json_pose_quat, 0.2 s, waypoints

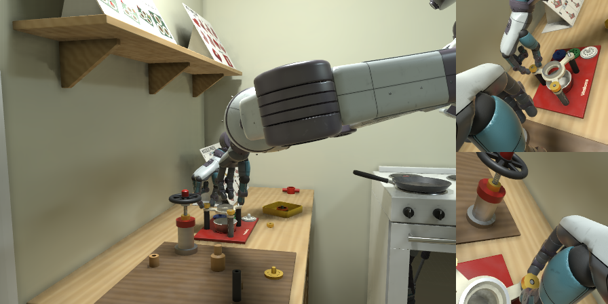R 851 -125 112, 1 -1 -100, 64 77 0, 9, tips 22 38 153, 24 79 155, 9 56 78. L 677 48 190, 0 0 -100, -80 60 0, 49, tips 21 -23 153, 30 -93 155, 6 -93 154. Base. Camera 282 1089 457, 37 -92 -12, -93 -37 -1
{"right": {"position": [0.851, -0.125, 0.112], "rotation": [0.007, 0.342, 0.940, -0.004], "gripper": 0.009, "thumb": [0.022, 0.038, 0.153], "index": [0.024, 0.079, 0.155], "middle": [0.009, 0.056, 0.078]}, "left": {"position": [0.677, 0.048, 0.190], "rotation": [0.002, 0.446, -0.895, 0.001], "gripper": 0.049, "thumb": [0.021, -0.023, 0.153], "index": [0.030, -0.093, 0.155], "middle": [0.006, -0.093, 0.154]}, "base": [0.000, 0.000, 0.000]}

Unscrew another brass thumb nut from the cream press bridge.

{"right": {"position": [0.851, -0.124, 0.111], "rotation": [0.002, 0.199, 0.980, -0.002], "gripper": 0.000, "thumb": [0.023, 0.050, 0.149], "index": [0.026, 0.066, 0.151]}, "left": {"position": [0.677, 0.048, 0.189], "thumb": [0.022, -0.023, 0.153], "index": [0.030, -0.092, 0.154], "middle": [0.006, -0.092, 0.154]}}
